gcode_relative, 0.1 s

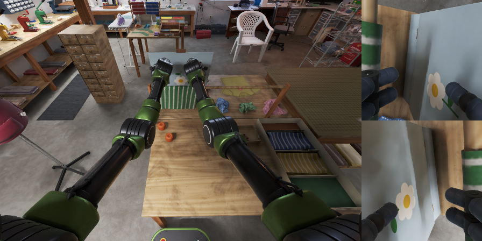R 935 -68 387, 55 -3 -84, -84 4 -55, 50, tips 0 -34 145, 12 33 147, -12 33 147. L 935 91 387, 54 3 -84, 84 5 54, 50, tips 0 34 145, 12 -33 147, -12 -33 147. Base. Head 0 48. Camera 116 0 881, 67 0 -75, 0 -100 0

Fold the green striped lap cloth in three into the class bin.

T1 G91 G1 X0.0 Y0.0 Z0.0 A0.0 B0.0 C0.0 S49.9
T2 G91 G1 X0.0 Y0.0 Z0.0 A0.0 B0.0 C0.0 S49.9
